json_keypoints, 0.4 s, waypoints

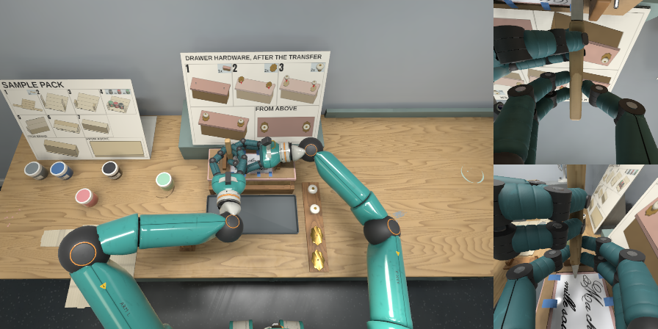R 629 124 177, -1 98 -20, 100 1 0, 8, tips 0 -13 144, 12 12 145, -12 11 145. L 625 130 228, 98 3 -20, -3 100 1, 10, tips 0 14 145, 12 -13 146, -12 -12 146. Base. Camera 248 78 956, 42 0 -91, 0 -100 0
{"right": {"points": [630.4, 6.5, 201.4, 615.3, 123.8, 177.0, 643.0, 124.1, 177.0], "thumb": [0.0, -13.3, 144.3], "index": [11.5, 12.1, 144.6], "middle": [-11.5, 11.0, 145.0]}, "left": {"points": [507.8, 126.6, 252.0, 624.9, 145.1, 228.2, 625.8, 115.6, 227.9], "thumb": [0.0, 13.9, 144.7], "index": [11.5, -13.1, 146.1], "middle": [-11.5, -12.5, 145.5]}, "base": [0.0, 0.0, 0.000]}

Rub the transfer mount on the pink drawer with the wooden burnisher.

{"right": {"points": [631.7, -91.5, 200.3, 620.3, 25.9, 176.1, 640.3, 26.2, 176.1], "thumb": [0.0, 9.3, 132.5], "index": [11.5, -7.6, 135.0], "middle": [-11.5, -6.8, 136.8]}, "left": {"points": [509.0, 29.4, 252.6, 626.2, 41.9, 228.2, 626.6, 21.9, 228.0], "thumb": [0.0, -12.0, 131.3], "index": [11.5, 9.1, 135.9], "middle": [-11.5, 7.3, 135.4]}, "base": [0.2, 0.3, 0.000]}
